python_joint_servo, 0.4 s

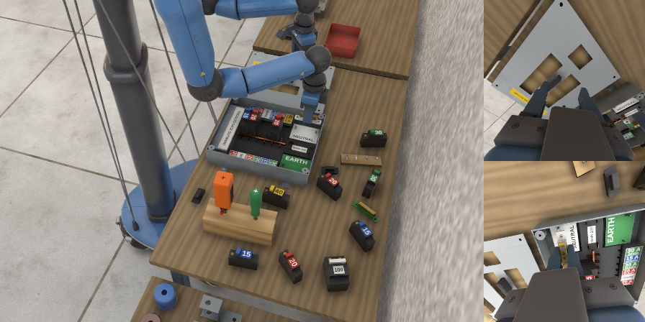R joints -15 2 96 0 -98 35, 437 -123 91, 0 -1 -100, -35 -94 0, 15. L joints -16 2 101 0 -104 32, 436 117 123, 0 0 -100, 29 -96 0, 60. Torso joints 845. Base. Camera 189 -1118 1102, 2 63 -78, 100 -4 0
right.servo_j([-0.256, 0.034, 1.672, -0.005, -1.707, 0.609])
right.gripper.move(0.015)
left.servo_j([-0.271, 0.039, 1.770, 0.000, -1.807, 0.565])
left.gripper.move(0.060)
torso.move(0.845)
base.move(0.000, 0.000, 0.000)

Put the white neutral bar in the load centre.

right.servo_j([-0.277, 0.044, 1.597, 0.001, -1.640, 0.622])
right.gripper.move(0.000)
left.servo_j([-0.270, 0.039, 1.770, 0.000, -1.807, 0.564])
